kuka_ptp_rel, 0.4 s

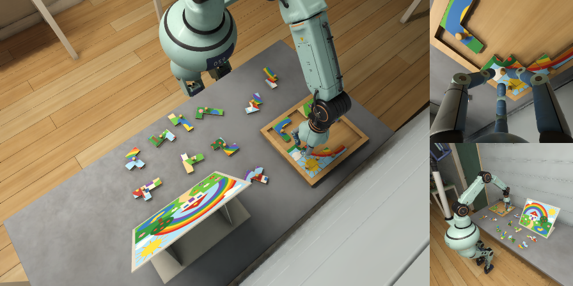R joints 4 44 83 0 45 -16, 559 -45 65, 0 -1 -100, 98 20 0, 26, tips 0 -21 146, 18 10 146, -18 10 146. Torso joints 255. Base. Camera 679 -517 932, -34 25 -91, 63 78 -2

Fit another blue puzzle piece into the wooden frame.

PTP_REL {A1 -3.47, A2 -8.95, A3 16.86, A4 -0.87, A5 -7.87, A6 -4.60}
GRIP(25.8)
